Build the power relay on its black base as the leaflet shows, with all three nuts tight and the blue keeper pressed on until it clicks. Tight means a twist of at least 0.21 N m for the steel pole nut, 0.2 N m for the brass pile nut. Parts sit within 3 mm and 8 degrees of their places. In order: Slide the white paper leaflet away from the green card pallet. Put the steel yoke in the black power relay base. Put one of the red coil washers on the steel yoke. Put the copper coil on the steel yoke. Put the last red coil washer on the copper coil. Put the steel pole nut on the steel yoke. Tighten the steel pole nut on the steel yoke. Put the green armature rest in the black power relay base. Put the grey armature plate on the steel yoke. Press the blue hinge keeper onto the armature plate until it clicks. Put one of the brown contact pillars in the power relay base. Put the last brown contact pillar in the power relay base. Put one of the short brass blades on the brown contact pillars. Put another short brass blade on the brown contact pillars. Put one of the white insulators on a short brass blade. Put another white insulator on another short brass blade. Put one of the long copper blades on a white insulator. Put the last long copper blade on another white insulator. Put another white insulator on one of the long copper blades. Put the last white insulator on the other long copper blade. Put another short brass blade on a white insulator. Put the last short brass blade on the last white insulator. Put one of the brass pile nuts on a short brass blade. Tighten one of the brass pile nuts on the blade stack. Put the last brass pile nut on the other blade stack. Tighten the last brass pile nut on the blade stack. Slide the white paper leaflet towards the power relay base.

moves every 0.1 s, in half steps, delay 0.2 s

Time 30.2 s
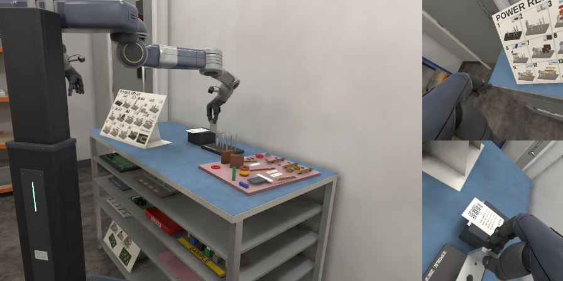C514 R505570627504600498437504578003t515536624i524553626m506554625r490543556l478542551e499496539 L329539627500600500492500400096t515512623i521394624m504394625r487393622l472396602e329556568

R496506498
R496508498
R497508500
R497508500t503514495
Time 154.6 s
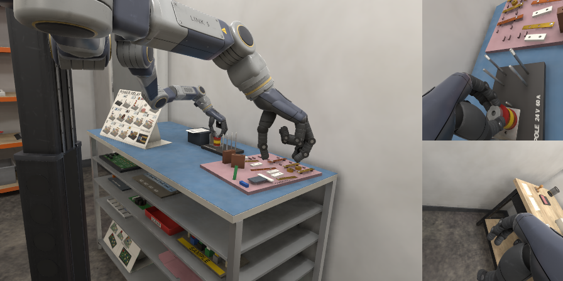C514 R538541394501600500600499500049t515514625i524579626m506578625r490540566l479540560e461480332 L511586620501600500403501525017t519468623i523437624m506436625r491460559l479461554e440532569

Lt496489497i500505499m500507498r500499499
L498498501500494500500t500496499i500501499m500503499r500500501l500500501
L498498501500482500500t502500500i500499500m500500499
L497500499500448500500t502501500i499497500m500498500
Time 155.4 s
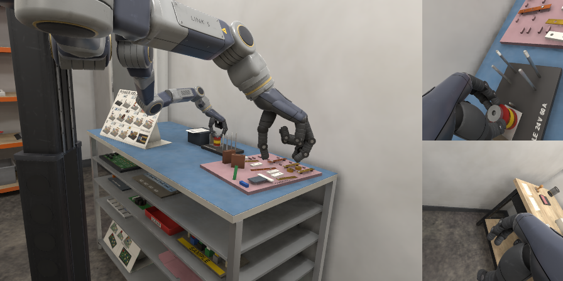C514 R537541394501600499600499500049t515514625i524579626m506578625r490540566l479540560e461480332 L511586620501600500402501479025t518472624i523433625m505433625r491460559l479461554e431544560

L502500496500406500500t498503500i500498500r499499504l500500503
L502500499500404500500t498501500r499500504l500500503
L500498500500404500500r499499503e544508491
L499498498501434502500r500500502l500500502
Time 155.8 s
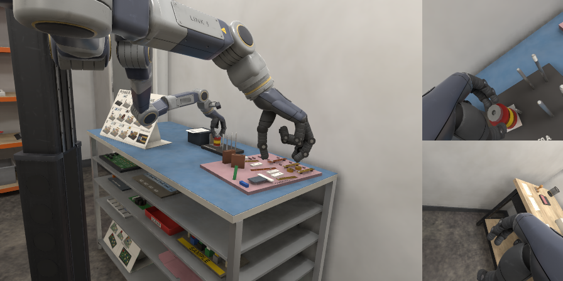C514 R537541394501600500600499500049t515514625i524579626m506578625r490540566l479540560e461480332 L511586619501600501440501420034t516477624i523428625m506429625r490459562l478461557e434551552

L497498499501474502500r500500502
hold
Ll501500501
hold
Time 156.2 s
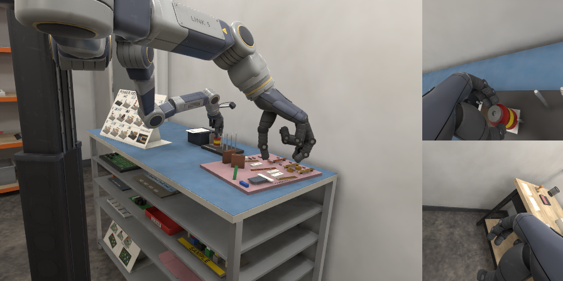C514 R538541394501600500600499500049t515514625i524579626m506578625r490540566l479540560e461480332 L512585619501600502474502403034t515478624i523429625m506429625r490459565l478461559e439551552

hold
L499500498500504500500t500496500i500503500m500504500
L497500499500510500500
L497500499500516500500i500503500m500504500
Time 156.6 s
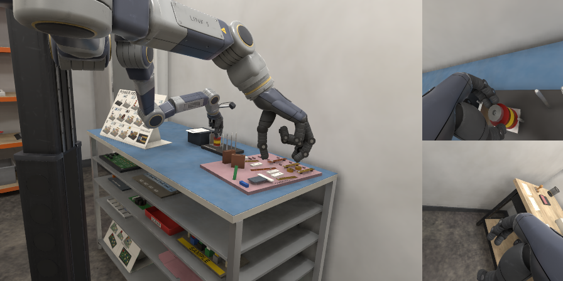C514 R537541394501600500600499500049t515514625i524579626m506578625r490540566l479540560e461480332 L512585619500600502474502403034t515478624i523429625m506429625r490459566l479461560e439551552

L497498499500528500500t499497500i500503500m500505500
L497498499500556500500t499497500i500503500
L497500499500580500500i500503500m500499500e463486516
L497498499499590498500t500497501i500499501
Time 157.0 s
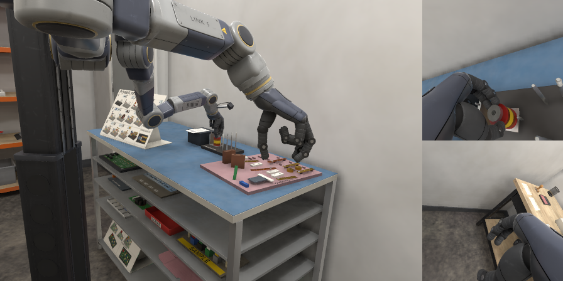C514 R537541394501600500600499500049t515514625i524579626m506578625r490540566l479540560e461480332 L512586619500600501456501410025t515473624i523433625m506433625r490459566l479461560e435551552

L496498498499594498500t501487497i499506499m500508497r500500499l500500499
L496498500499594498500t503472489i498513495m500517493r500500497l500500497
L497498502499592498500t505463481i498519492m499522490
L498498501500594500500t502468485i498515494m499518492r500500497
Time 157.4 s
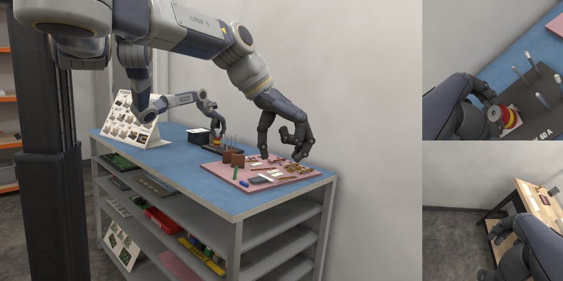C514 R537541394501600500600499500049t515514625i524579626m506578625r490540566l479540560e461480332 L511586619501600501409501459020t516469624i523435625m506434625r490459566l479461559e431544559

L498496501500588500500t501469486i498515495m499518493r500500497l501499498
L500494500499554498500t499471487l501499498
Lt499473488i498513496m500516494r500500497l501499498
Lt497477491i499510497m500514495r500499497l500500498
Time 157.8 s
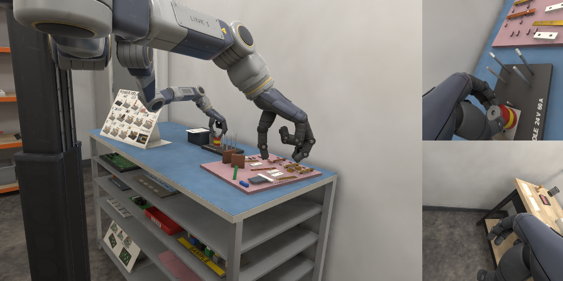C514 R537541394501600500600499500049t515514625i524579626m506578625r490540566l479540560e461480332 L511586620501600500403501522017t518468624i523437624m506436625r490459562l479460556e440532569

L499496498500500500500t497481493i499508498m500511496l500500498
Lt497487496i499505499m500508497r500500498
L499496498500496500500t500495499i499502500m500503499r500500501l500500501
L499498498500484500500t501500500i500499500m499500500
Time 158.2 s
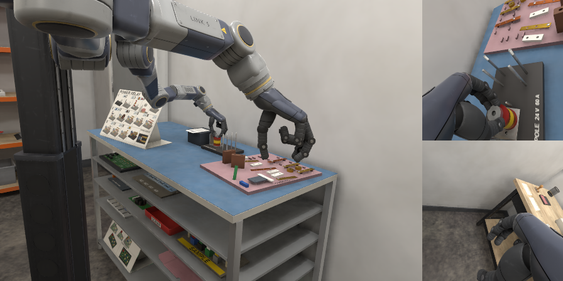C514 R537541394501600500600499500049t515514625i524579626m506578625r490540566l479540560e461480332 L511586620501600500403501526018t517469624i524437625m506435625r490459559l479460553e440532569

L497500499500450500500t501501500i500498500m500498500r500500502
L496500498500418500500t501502499i500496499m500497499
L498498494500406500500t501503499i500496499m500496499
L500498496500404500500t499507500i500493500m500495500r500500502l500500502e488554444
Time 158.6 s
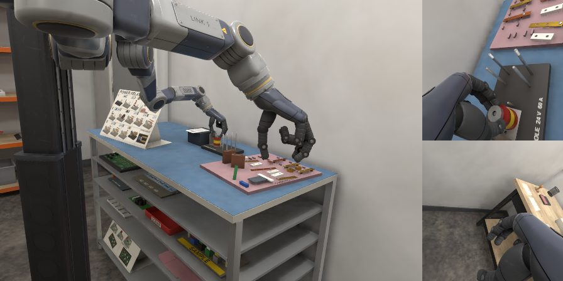C514 R537541394501600499600499500049t515514625i524579626m506578625r490540566l479540560e461480332 L511586620501600500401501490023t518472624i524434625m506433626r490459560l478460555e433540563

L501498497500406500500t498506501i500494501l501501503
L503498498500406500500t497504501i500498501m500498500r500500502
L502500499500404500500r500500502l501501503
L501500497500404500500r500500502l500500502
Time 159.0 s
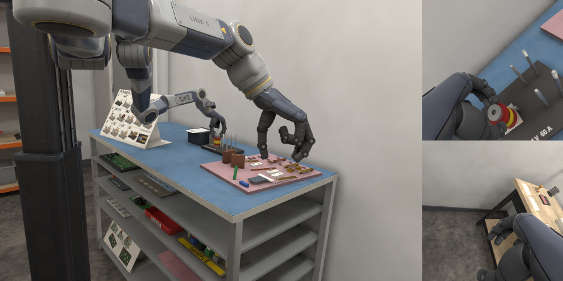C514 R537541394501600500600499499049t515514625i524579626m506578625r490540566l479540560e461480332 L511586619501600501426501433035t517478624i524427625m506428626r490459562l479460557e433550552

L499500498501434502500r500500502l500500502
L497500499501474502500r500500502
hold
hold
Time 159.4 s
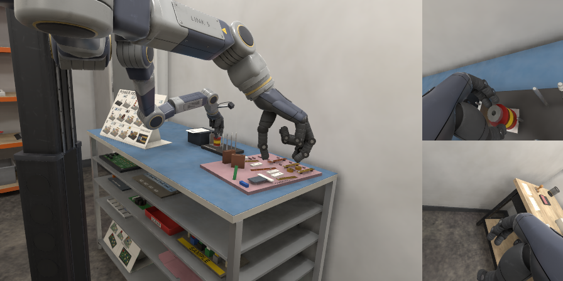C514 R538541394500600500600500500049t515514625i524579626m506578625r490540566l479540560e461480332 L512585619501600502474502404035t515478625i524429625m506428625r490459565l479461559e440552550

L499500498
hold
Lt500494500i500505500m500504500
L499498498500504500500
